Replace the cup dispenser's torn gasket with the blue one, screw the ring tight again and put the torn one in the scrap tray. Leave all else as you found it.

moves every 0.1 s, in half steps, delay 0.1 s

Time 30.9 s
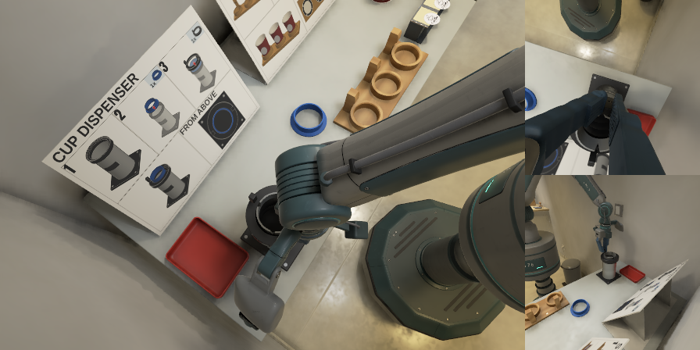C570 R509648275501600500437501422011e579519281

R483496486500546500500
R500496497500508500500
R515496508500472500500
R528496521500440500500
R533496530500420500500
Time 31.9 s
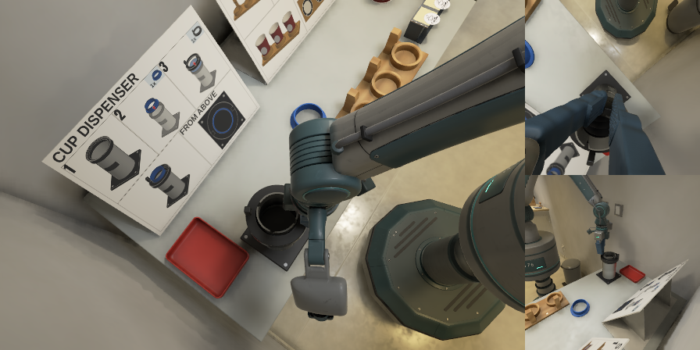C570 R513648284501600499502499400011e581517285

R495496546501414502500
R491496536501432502500
R492496525501452502500
R498496513503474500500
hold
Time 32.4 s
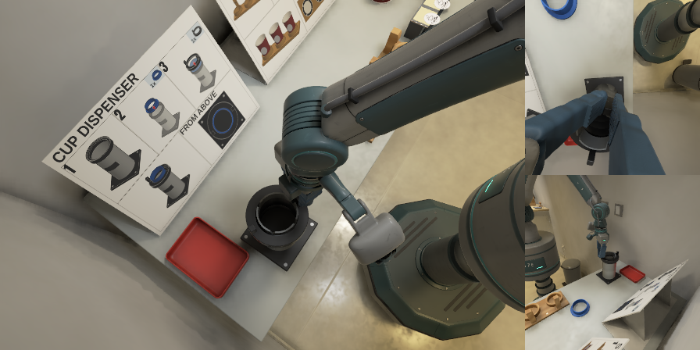C570 R511648293501600499559499419011e581518290

hold
R503496500500500500500
R503496503500496500500
R501496504500492500500
R498496507501486502500
R498496510501482502500
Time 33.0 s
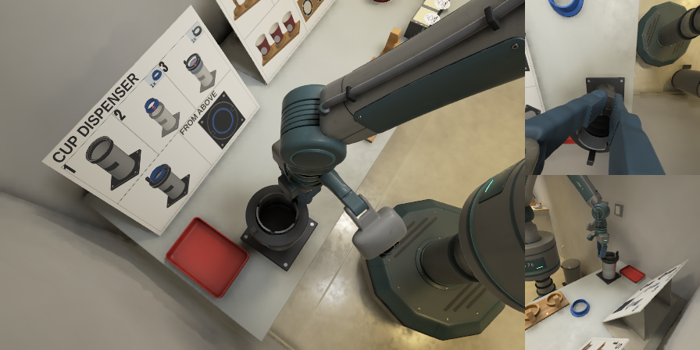C570 R511648293501600499563499422011e580518290

R496496511501480502500
R496494511501478502500
R495494510501478502500
R495494510501478502500
R495494510501480502500
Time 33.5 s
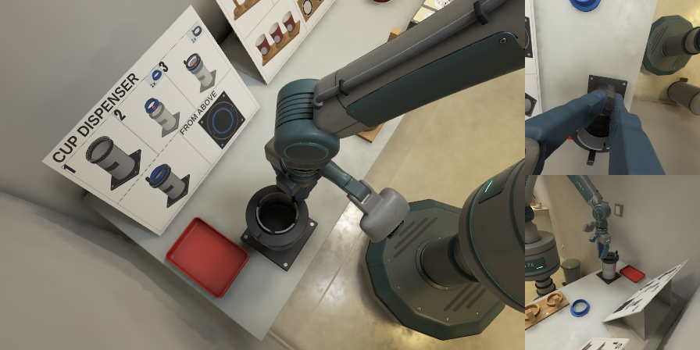C570 R509648295501600499576499435011e579519291

R495494510501480502500
R494494508501478502500
R494492508501478502500
R494492508501478502500
R494490508501480502500
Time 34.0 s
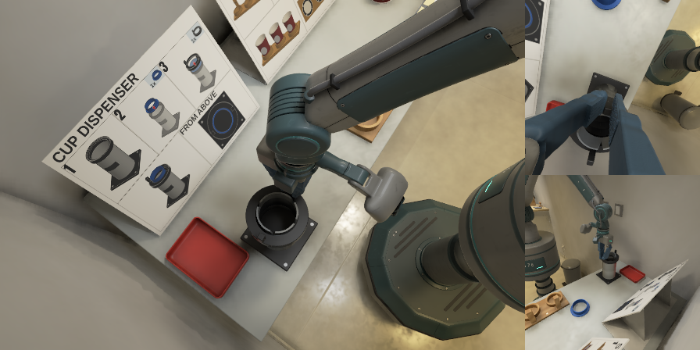C570 R507648297501600499587499450011e578520292

R495488507501482502500
R495490504501486502500
R498490501
R500488500
R503488500500500500500
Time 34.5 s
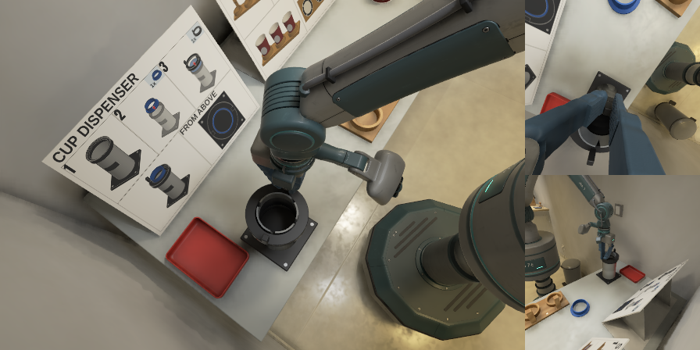C570 R505646299500600500593500463011e578520292

R503490500
hold
hold
hold
R502476499
R507456502
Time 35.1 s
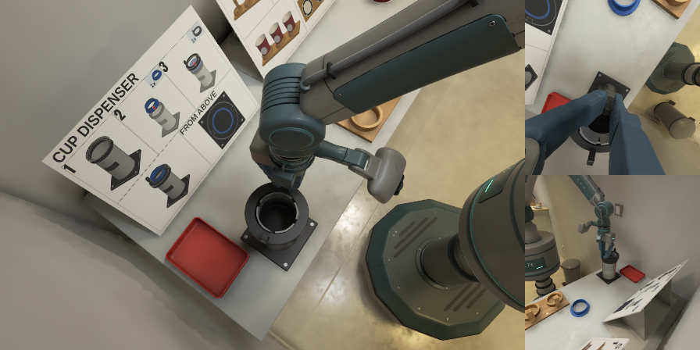C570 R505645299500600500593500463011e579520292

R522440520500502500500
R544444546500506500500
R562464573498510501500
R578490589500514500500
R581518594502514499500
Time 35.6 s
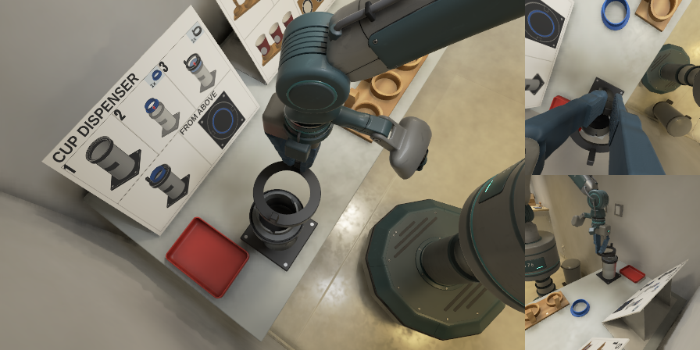C570 R512634307500600500591500459011e588513295

R578538589502512499500
R561568569502510499500
R543594548502508499500
R521616522
R508622509
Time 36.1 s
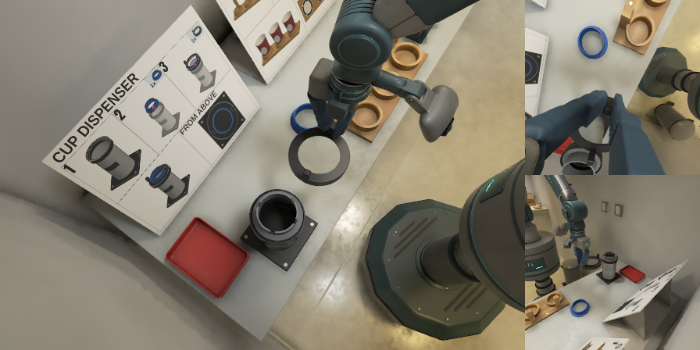C570 R528647326500600500587500451011e590513305

R503620500
R502610499
R502590499
R503568500
R504544499
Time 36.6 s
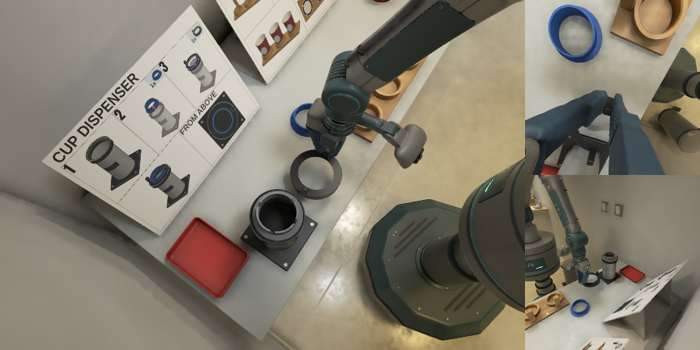C570 R529676328501600500587499450011e573529311

R504530499
R502520499
R500514500
hold
hold
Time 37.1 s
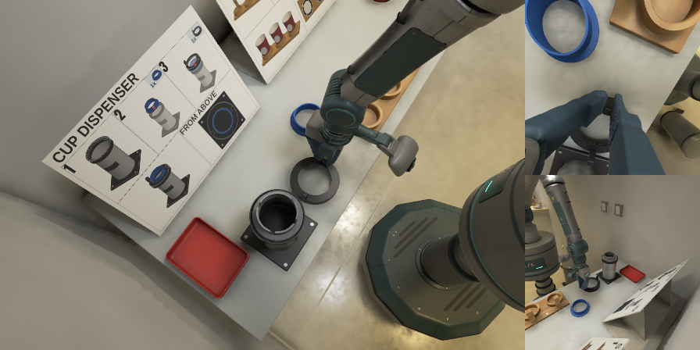C570 R529685327501600500587499450011e569534313

R504502499501500502516
R506502498
R507500496
R506494498
R506478498
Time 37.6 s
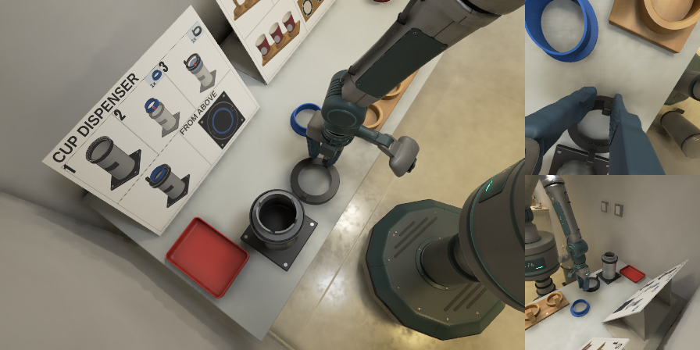C570 R530685327500600500587500450027e569534313

R503458497500502500500
R495424488497512500500
R487400475493524501500
R473392455487546503500
R461402439484564506500
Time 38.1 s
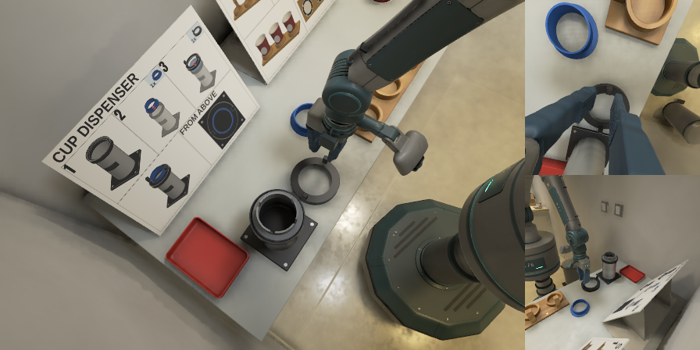C570 R528669324500600498580499441027e576525310

R448412426481576508500
R446418420479580512500
R444424419479584515500
R443428420481586518500
R441436421486586520500
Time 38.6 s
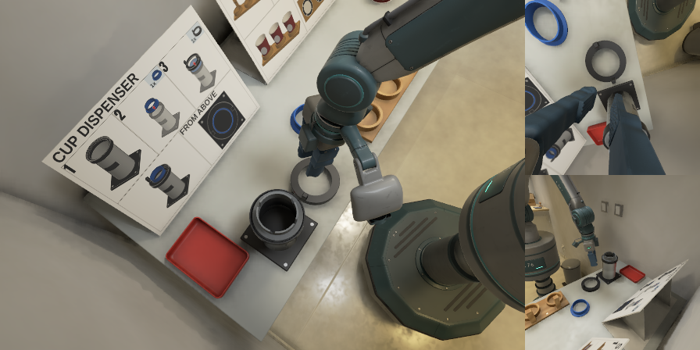C570 R515649305485598488525492404027e586515300

R445444426488582520500
R457462442491564518500
R472480461495542512500
R486494480496524508500
R494496490500512506500
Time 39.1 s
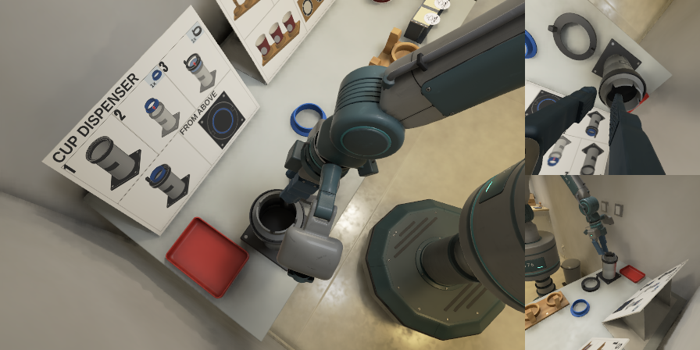C570 R503639291467594495471485405027e592510290

R499496496500504503500
hold
hold
hold
hold
R493508501
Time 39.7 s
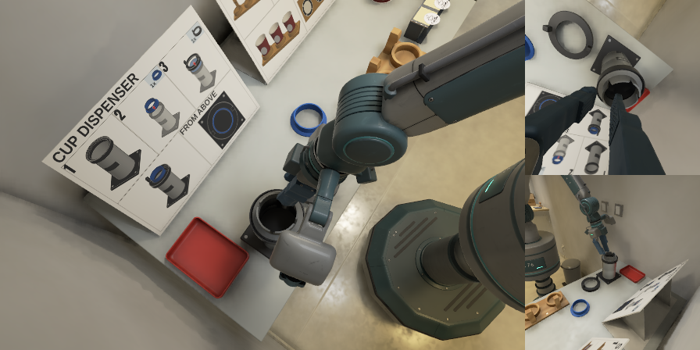C570 R503639290465594496468484406027e592510289

R481520503
R483538504
R490546506
R502540509
R505526509500502503500
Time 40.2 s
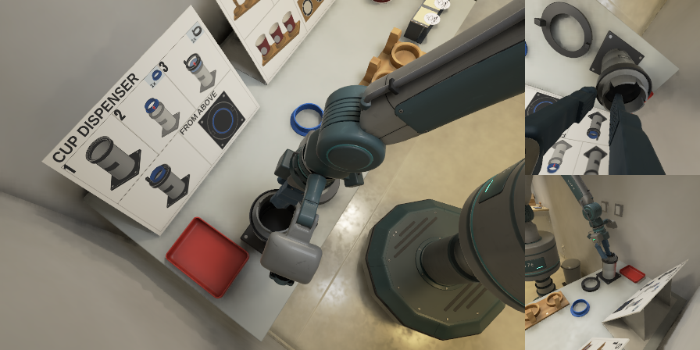C570 R499646291465594496468484406027e585514290

R505510506
hold
hold
R503498500500500500473
hold
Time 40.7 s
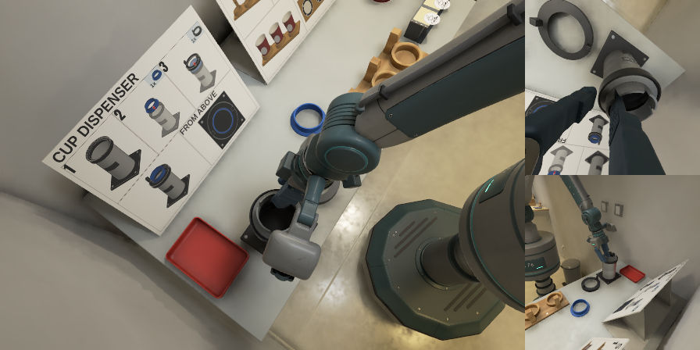C570 R500650292464593496468484407027e583516291

hold
hold
hold
hold
R503494500
R503474500
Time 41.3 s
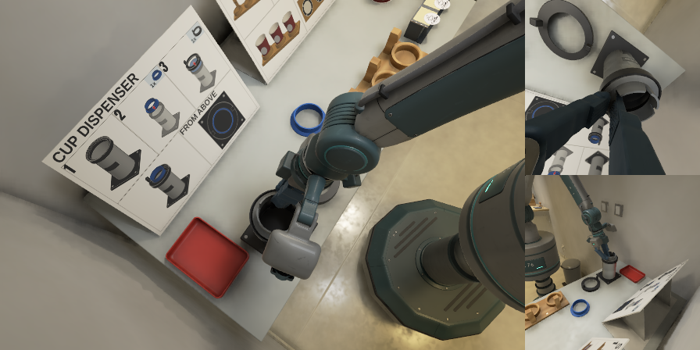C570 R500650292465593496468484407006e583516291

R497452497500496500500
R467442486500482500500
R428452474500464500500
R397480464500452500500
R386508460500446500500
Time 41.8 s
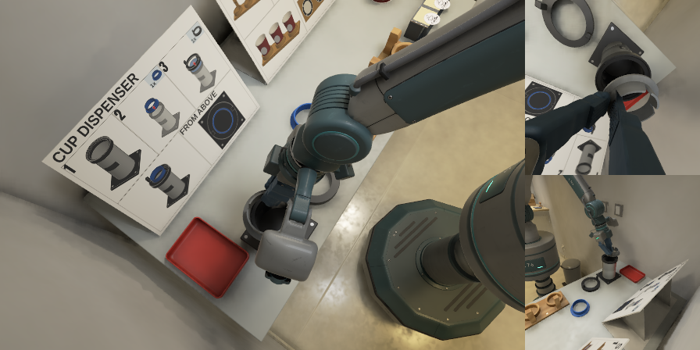C570 R493641290466594492479484403006e584515290

R387532459498444501500
R391550461498446501500
R402570465500450503500
R415586470500458503500
R435602476498468504500
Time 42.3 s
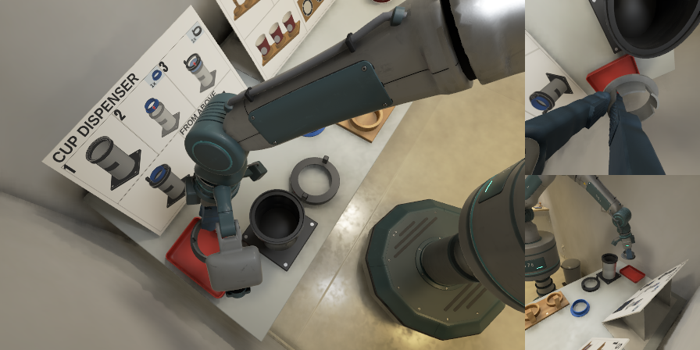C570 R464650280474594478525484405006e562538291

R455606483498478504500
R477588491500488503500
R492560496
R500532500
R503516500
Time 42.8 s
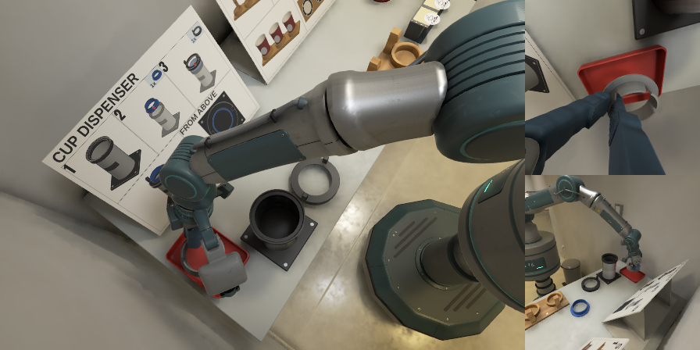C570 R453673276478594473542484411006e549561291

hold
R503500500
hold
hold
hold
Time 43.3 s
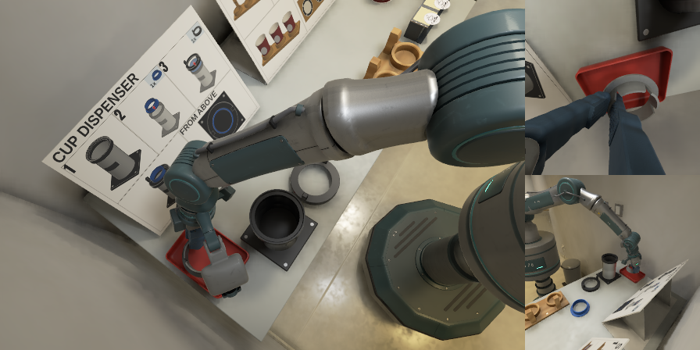C570 R453676276478594473542484411006e548563291

R504516499500498500500
R504534499
R504546499
R502540499498500501500
R503530500
R503520500
